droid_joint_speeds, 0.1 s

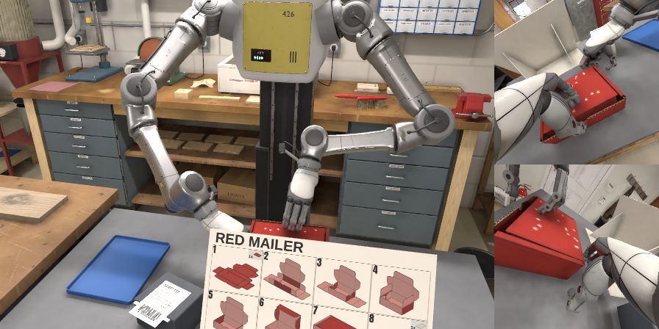R joints 57 28 -100 63 -21 14 85, 612 26 876, 4 17 -98, 26 95 18, 34, tips 14 16 125, 16 85 126, 7 47 80, -11 44 72. L joints 24 46 -75 122 -3 -73 97, 465 128 929, -1 -17 -99, -100 -8 2, 39, tips 14 -23 134, 24 -78 136, 7 -78 135, -11 -79 132. Torso joints 931. Base. Camera 1429 289 1568, -86 -26 -43, -28 96 -1

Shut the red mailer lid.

[0.00, 0.00, 0.00, -0.01, 0.00, 0.01, 0.00, 0.67, 0.000, 0.000, 0.000, 0.000, 0.000, 0.000, 0.000, 0.000, 0.000, 0.000, 0.000, 0.000, 0.06, -0.01, 0.04, -0.06, 0.37, 0.08, -0.07, 0.63, 0.000, 0.000, 0.000, 0.000, 0.000, 0.000, 0.000, 0.000, 0.000, 0.000, 0.000, 0.000, 0.000, 0.000, 0.000, 0.00]
